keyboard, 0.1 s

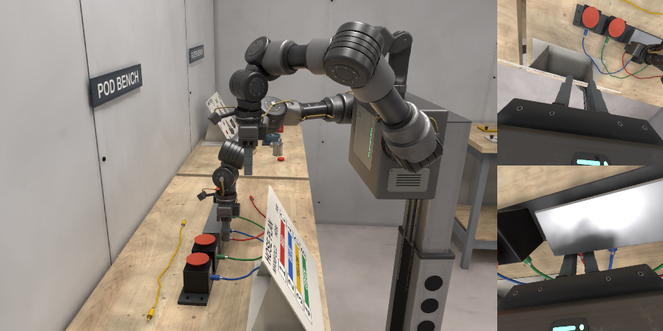R -71 680 1244, 0 100 -9, 8 9 99, 13. L 1 357 1012, 0 100 0, 1 0 100, 28. Base. Camera 733, 0 33 94, 100 0 0

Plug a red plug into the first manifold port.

R> z12
